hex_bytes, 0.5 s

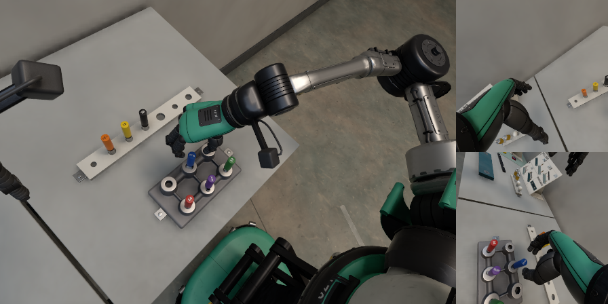R 33 503 214, -2 100 -1, -99 -2 -11, 37, tips 15 20 125, 23 73 125, 7 73 126, -10 40 66, -21 39 59. L -223 348 115, 0 100 0, 74 0 -67, 96, tips 15 12 123, 21 -106 124, 4 -106 125, -13 -107 122, -28 -104 102. Camera 664, 19 90 39, 98 -20 0

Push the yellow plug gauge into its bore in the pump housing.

70599A8028007FAA039D6800800800800800800800800800800800800800800800800800800800800800000800800800800800800800800800800800800800800800
